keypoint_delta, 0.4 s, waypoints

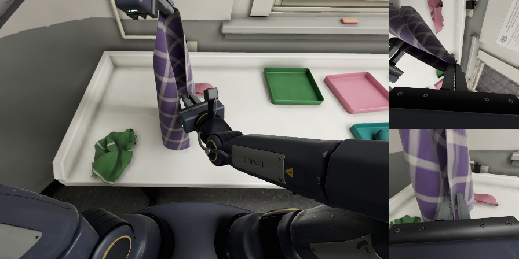R -20 396 379, -39 25 88, 91 0 41, 10. L -56 167 412, 31 71 63, 7 -68 73, 2. Base. Head 0 56. Camera 681, 0 83 56, 100 0 0

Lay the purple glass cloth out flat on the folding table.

R502507499497500497497500498 L500500500500503496500496503 B500500500 E500500
